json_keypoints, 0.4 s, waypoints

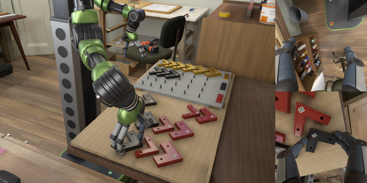R 467 -523 923, 0 0 -100, -32 -95 0, 74, tips 0 -45 146, 12 44 147, -12 48 146. L 136 202 918, 26 -10 -96, -94 22 -27, 126, tips 0 75 145, 12 -74 147, -12 -74 147. Base. Camera 713 -1052 1420, -35 81 -48, 91 41 3
{"right": {"points": [466.4, -523.4, 1042.9, 481.7, -478.7, 923.0, 452.1, -567.7, 922.8], "thumb": [0.0, -45.2, 145.5], "index": [11.5, 43.9, 146.7], "middle": [-11.5, 47.5, 146.4]}, "left": {"points": [105.7, 213.0, 1033.1, 67.9, 217.5, 897.9, 204.8, 185.5, 937.4], "thumb": [0.0, 75.2, 145.4], "index": [11.5, -74.1, 146.5], "middle": [-11.5, -74.1, 146.5]}, "base": [0.0, 0.0, 0.000]}

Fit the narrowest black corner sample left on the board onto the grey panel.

{"right": {"points": [466.2, -522.9, 1052.2, 478.6, -486.9, 932.3, 454.8, -558.5, 932.1], "thumb": [0.0, -37.4, 145.5], "index": [11.5, 38.3, 146.7], "middle": [-11.5, 39.4, 146.6]}, "left": {"points": [105.7, 213.0, 1033.1, 67.9, 217.3, 897.8, 204.9, 185.4, 937.5]}, "base": [-0.1, 0.1, 0.000]}
